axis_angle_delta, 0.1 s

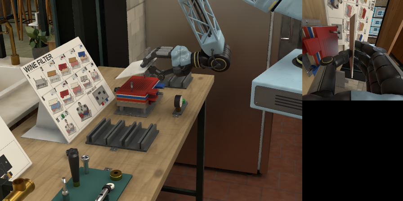R 694 -20 188, 94 30 -17, 16 7 98, 0, tips 0 -12 175, 30 8 178, 0 8 178, -30 9 178. Camera -209 1205 684, 54 -74 -39, -81 -58 -2

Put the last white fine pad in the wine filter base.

position: 1.3 -1.9 -2.3; rotation: 0.40 -0.92 0.03 7.3; thumb: 0.0 2.8 -1.7; index: 0.0 -1.6 -0.8; middle: 0.0 -1.8 -0.8; ring: 0.0 -1.6 -0.7
